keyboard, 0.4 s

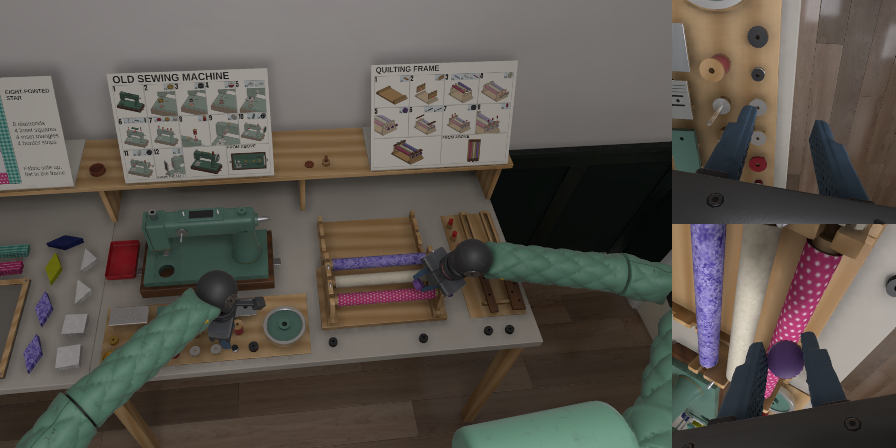R 274 1214 771, -39 89 24, 55 43 -71, 28. L -216 1225 614, 0 100 0, -6 0 -100, 44. Base. Camera 1391, 3 78 62, 100 -4 0

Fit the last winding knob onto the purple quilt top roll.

R> d50 r6 w62 k3 e2 j16 x28
